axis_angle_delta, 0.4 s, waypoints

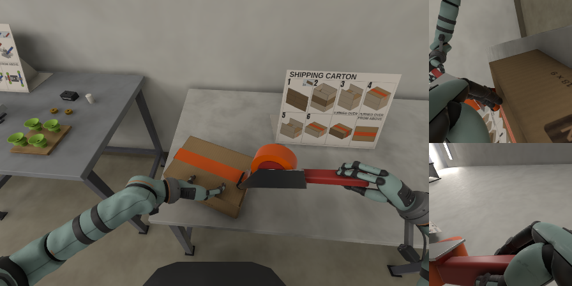R 322 -283 268, 64 63 -45, 19 43 88, 15, tips 19 18 105, 17 46 105, 4 45 103. L 384 22 114, 74 -36 -56, 39 92 -7, 81, tips 11 7 102, 18 -82 106, 3 -90 105. Base. Head 0 45. Camera 117 -1 620, 64 0 -76, 0 -100 0

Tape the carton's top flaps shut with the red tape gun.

right position: -0.5 -0.3 4.3; rotation: -0.93 0.34 -0.14 15.1; gripper: 0.2; thumb: -0.4 3.5 -1.4; index: 0.0 -2.2 -1.2; middle: 0.0 -0.2 -0.1
left position: 0.2 0.2 -0.8; rotation: 1.00 0.01 0.07 1.4; gripper: 6.7; thumb: 0.5 -0.1 0.0; index: 0.7 1.0 0.2; middle: -0.1 0.0 0.0
base: 0.0 0.0 0.0
